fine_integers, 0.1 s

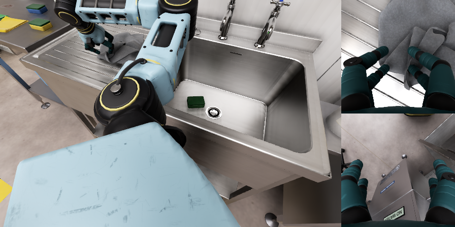R 418 -242 1033, 0 0 -100, 0 100 0, 112, tips 19 -66 131, 19 66 131, -19 66 131, -19 -66 131. L 17 737 952, 15 51 -85, 96 -29 0, 30, tips 19 23 131, 19 -23 131, -19 -24 131, -19 27 131. Camera 77 70 1300, 20 56 -80, 94 -34 0
41791,-24176,103324,4,-31394,23,11170,1858,-6589,13114,1857,6579,13117,-1857,6577,13118,-1857,-6575,13119,1729,73715,95159,-22011,-16271,-6310,3012,1864,2307,13092,1857,-2325,13088,-1857,-2365,13113,-1857,2708,13078

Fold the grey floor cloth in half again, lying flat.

41790,-24166,103328,-5,-31393,4,11170,1858,-6583,13116,1857,6567,13123,-1857,6567,13123,-1857,-6567,13123,1813,73755,96496,-22009,-16271,-6312,3031,1866,2315,13089,1857,-2340,13082,-1857,-2368,13109,-1857,2764,13080
